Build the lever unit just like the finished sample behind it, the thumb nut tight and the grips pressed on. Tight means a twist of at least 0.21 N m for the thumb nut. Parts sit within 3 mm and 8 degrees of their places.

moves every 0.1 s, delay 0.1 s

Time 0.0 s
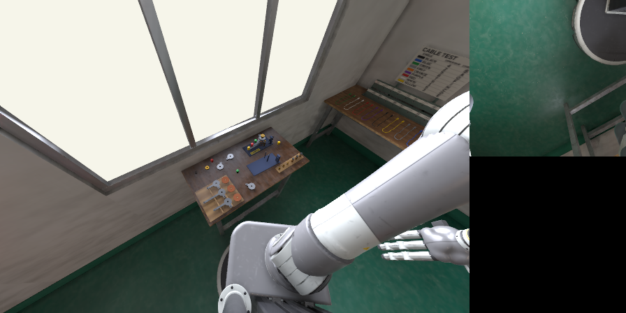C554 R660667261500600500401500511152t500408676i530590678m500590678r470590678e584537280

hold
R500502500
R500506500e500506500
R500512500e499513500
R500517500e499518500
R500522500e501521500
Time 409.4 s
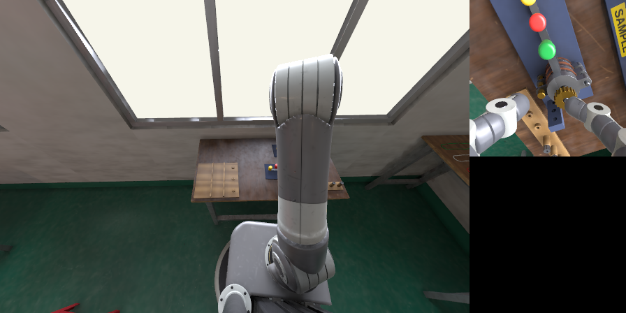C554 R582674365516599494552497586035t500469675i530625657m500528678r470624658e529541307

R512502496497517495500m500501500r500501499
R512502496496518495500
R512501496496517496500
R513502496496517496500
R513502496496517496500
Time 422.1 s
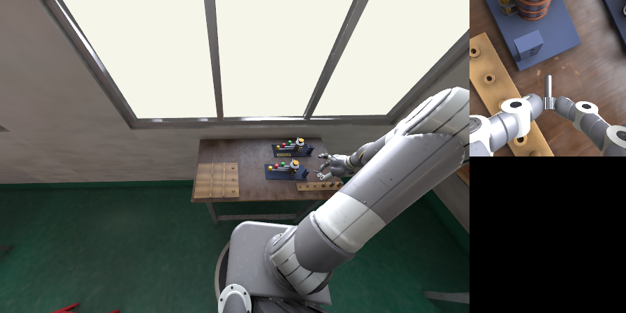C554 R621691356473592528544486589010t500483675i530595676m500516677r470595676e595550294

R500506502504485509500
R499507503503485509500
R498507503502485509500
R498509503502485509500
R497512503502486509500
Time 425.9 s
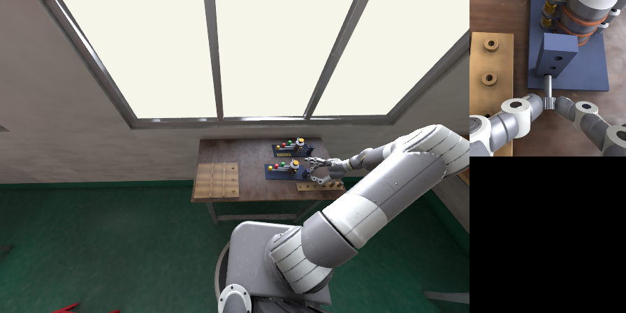C554 R615703359442580516508486599010t500483675i530595676m500516677r470595676e613573300

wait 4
R499500499
hold
R499500500
R499500500
R498500500
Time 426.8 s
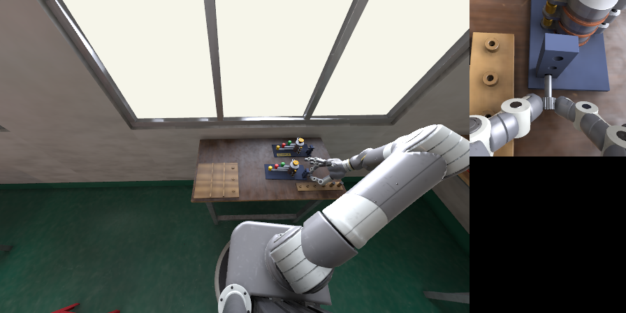C554 R615704359442580516508486599010t500483675i530595676m500516677r470595676e613573300

hold
R499500500
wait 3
R499500500
R498500500
R497500500
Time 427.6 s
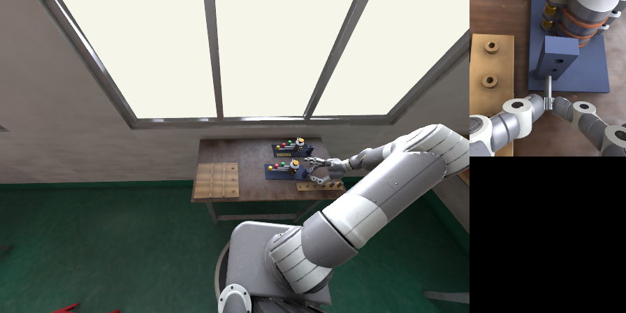C554 R614704359442580516508486599005t500485675i530595676m500513676r470595676e613573300

R497500499
R497500499
R497499500
R496499500
R496500500
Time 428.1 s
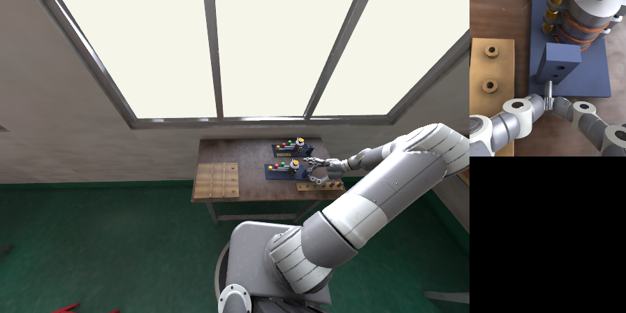C554 R613704359442580516508486599005t500485675i530595676m500513676r470595676e612572300

R497500500
R497500500
R497500500
R497501500500499500500
hold
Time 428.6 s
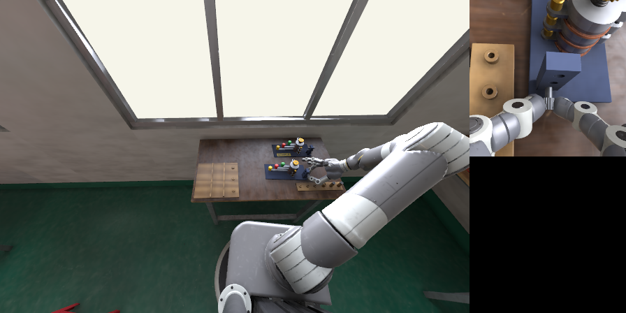C554 R611703359442580516508486599003t500486674i530595676m500512676r470595676e612572300

hold
Rt500506498m500490497
Rt500501500m500499500
Rt500498500m500501500
Rt500497500m500502500
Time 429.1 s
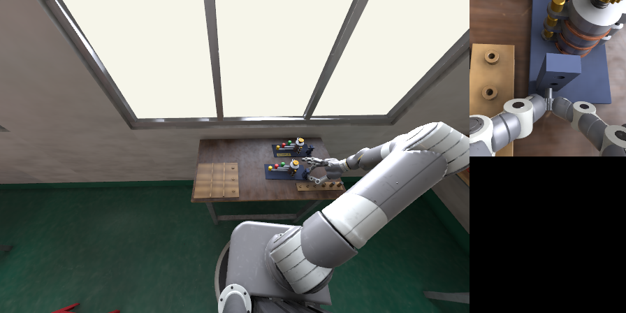C554 R611703359442580515507486599005t500486674i530595676m500514677r470595676e612572300

Rt500496500m500503500
Rt500491501i500508496m500507500r500508496
Rt500489502i500517491m500508501r500517491
R499500500t500487502i500520489m500506501r500517490
Rt500487502i500516489r500515490
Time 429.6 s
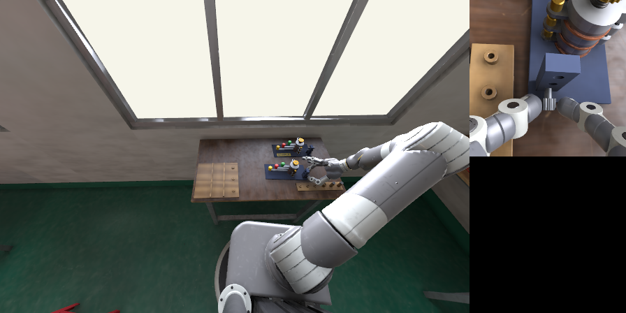C554 R611703359442580515507486599020t500479674i530610668m500522677r470609669e612571300

Rt500488502i500512491r500512491
Rt500498501i500509492r500511491
Rt500503500i500506495
Rt500504500i500502498r500504496
Ri500505496
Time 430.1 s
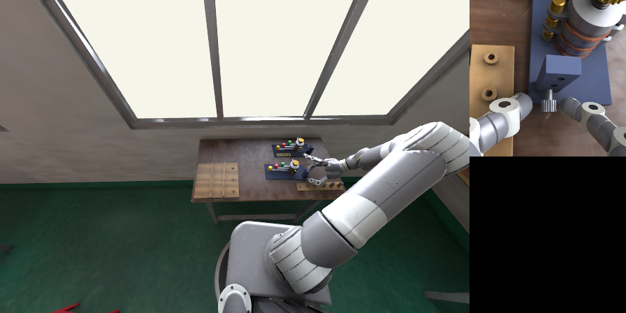C554 R611703359442580515507486599027t500473676i530621660m500523678r470623658e612572300

Rr500502499
Ri500503497
R501500500
R503500500
R504501500
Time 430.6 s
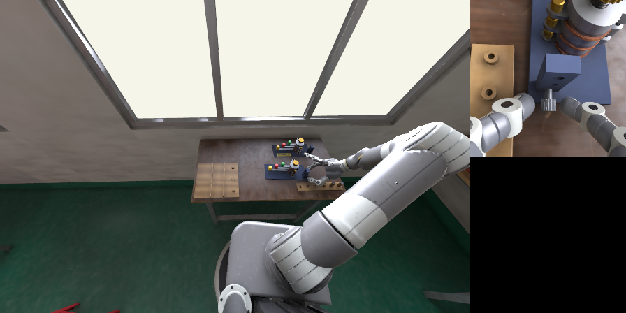C554 R612703359442580515507486599025t500474676i530625657m500523678r470625657e612572300

R505501500
R507500499
R507500499
R506500500
R505500500
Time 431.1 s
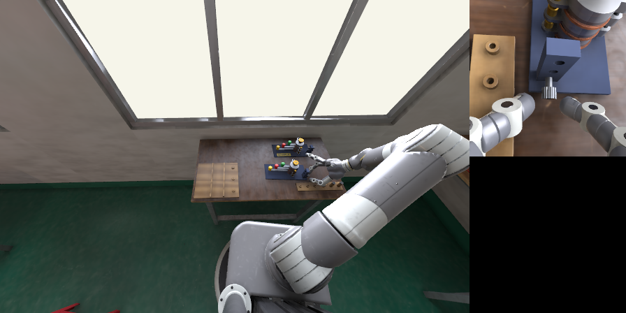C554 R615704359442580515507486599025t500474676i530625657m500523678r470625657e613573300

R503500500
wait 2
R500500500
Rt500504499i500498502m500494499r500498502
Rt500503500i500500501m500498500r500499500
Rt500503499i500499501m500497499
